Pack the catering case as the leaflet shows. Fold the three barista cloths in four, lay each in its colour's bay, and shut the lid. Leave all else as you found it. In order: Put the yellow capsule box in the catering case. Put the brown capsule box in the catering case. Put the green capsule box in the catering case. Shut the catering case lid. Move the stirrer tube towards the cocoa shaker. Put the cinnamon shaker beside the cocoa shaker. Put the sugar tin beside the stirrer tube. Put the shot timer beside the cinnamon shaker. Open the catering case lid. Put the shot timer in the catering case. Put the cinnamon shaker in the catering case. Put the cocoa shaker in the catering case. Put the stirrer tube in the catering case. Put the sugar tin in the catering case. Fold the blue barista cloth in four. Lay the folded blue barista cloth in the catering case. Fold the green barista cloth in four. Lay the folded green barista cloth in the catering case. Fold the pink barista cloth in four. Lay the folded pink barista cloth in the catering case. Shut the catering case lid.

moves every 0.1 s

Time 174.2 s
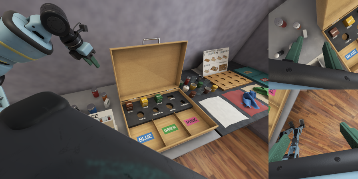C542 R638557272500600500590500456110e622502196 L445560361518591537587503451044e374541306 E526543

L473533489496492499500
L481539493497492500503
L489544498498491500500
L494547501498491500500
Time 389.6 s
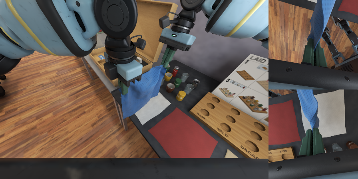C548 R530559335477595481437500578003e595522291 L488564302496600497562500422002e415522298 E500549

hold
hold
hold
hold
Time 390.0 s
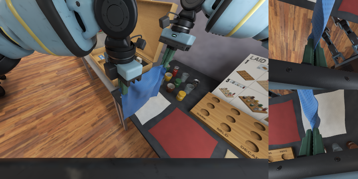C548 R530559335477595481437500578003e595522291 L488564302496600497562500422002e415522298 E500549

hold
hold
hold
hold
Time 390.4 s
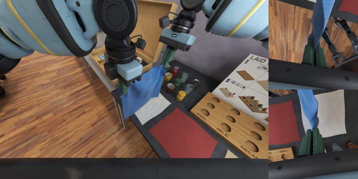C548 R530559335477595481437500578003e595522291 L488564302496600497562500422002e415522298 E500549

hold
hold
hold
hold
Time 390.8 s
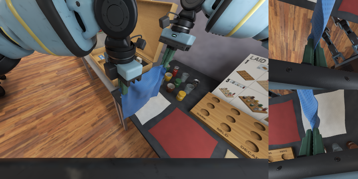C548 R530559335477595481437500578003e595522291 L488564302496600497562500422002e415522298 E500549

hold
R500501500 L500501500499500499500
R498508502500501499500 L498508502
R496515504500501497500 L496515505498500499500
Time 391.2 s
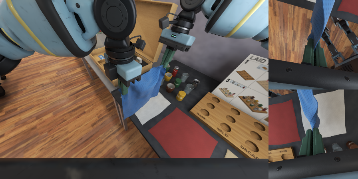C548 R530560335477596482438500578003e595523292 L488565302497600497562499422002e414524298 E500549

R495518506499500496500 L495518507497500498500
R494518506499500496500 L495517507497500498500
R493517506500500496500 L494516507498500498500
R492515507500500497500 L494515508499500498500
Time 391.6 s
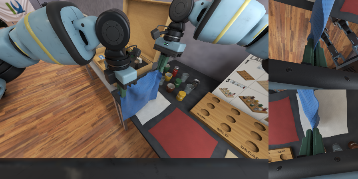C548 R527567337482597481438504578003e591526294 L486572305499600493562495422002e411530298 E500549

R492514509500500498500 L493514509498500499500
R491514510500500498500 L492514510498500499500
R491513511 L491513510498500498500
R491513512500500499500 L491513510
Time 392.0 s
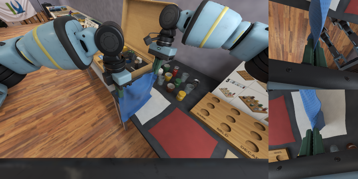C548 R524573341486597480438507578003e584528297 L483578309501600490562492422002e407535298 E500549

R491513511500500498500 L491513511498500499500e492506498
R491513510 L492513511498500498500
R492513511500500498500 L491513511
R492512512e481502504 L491513511499500498500
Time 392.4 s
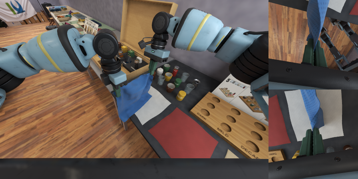C548 R520579346488597480438508578003e576531300 L479584313503599487562488422002e404538297 E500549

R491513511501500499500 L492513510498500498500
R491513511501500499500 L493514510498500499500
R492514512502500499500 L492514511500500501500
R491514513503500501500 L491513512502500502500
